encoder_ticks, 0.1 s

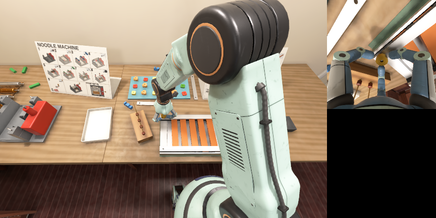R joints -27 34 113 -4 30 -166, 406 211 46, 0 0 -100, -96 -28 0, 37, tips 0 -27 133, 23 13 133, -23 13 133. Torso joints 321. Base. Head 0 57. Camera 38 210 696, 54 0 -84, 0 -100 0
1738,2437,3331,2004,2385,165,37,0,-27,133,23,13,133,-23,13,133,321,0,0,2048,2049,2701

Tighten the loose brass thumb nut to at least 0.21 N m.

1738,2437,3331,2003,2385,165,22,0,-17,133,15,9,133,-15,9,133,321,0,0,2048,2049,2701
